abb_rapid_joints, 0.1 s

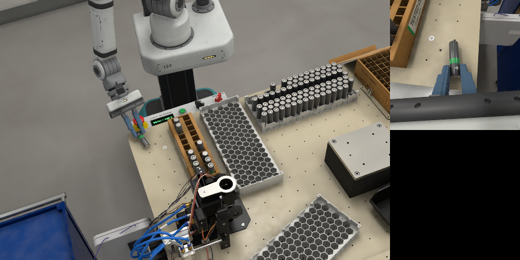R joints 41 29 136 105 39 -160, 478 -186 23, 67 22 -71, 31 -95 0, 17. Torso joints 430. Camera 1484 -107 1144, -65 6 -76, 21 97 -9
MoveAbsJ [41.2,29.4,136.3,105.5,39.2,-159.9], vmax, fine, tool0;
g_MoveTo 16.9;
Set_torso [430.0];

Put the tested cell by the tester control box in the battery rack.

MoveAbsJ [41.3,26.2,136.3,101.8,38.5,-155.3], vmax, fine, tool0;
g_MoveTo 0.0;
